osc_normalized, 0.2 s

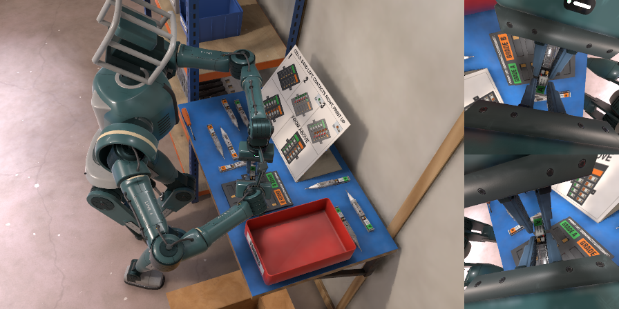R 431 -123 86, -3 81 -59, 100 4 0, 20. L 431 -96 107, 0 0 -100, -100 -4 0, 22. Base. Camera 364 -1040 1378, -1 62 -79, 99 8 6

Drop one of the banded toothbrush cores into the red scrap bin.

[0.000, 0.000, 0.000, 0.000, 0.000, 0.000, 1.00, -0.003, 0.000, -0.001, 0.021, -0.003, 0.001, 0.44, 0.000, 0.000, 0.000]
